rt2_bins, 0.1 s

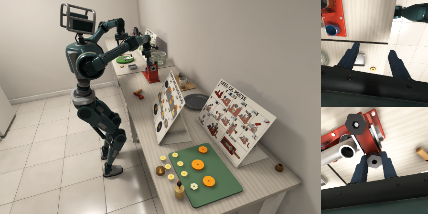R 511 24 174, 0 0 -100, -22 -98 0, 28. L 344 186 290, 0 0 -100, -98 20 0, 62. Base. Camera 82 -1529 785, 26 79 -55, 94 -35 -5

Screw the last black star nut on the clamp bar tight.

0 128 128 128 128 128 100 203 128 128 128 128 128 128 112 128 128 128
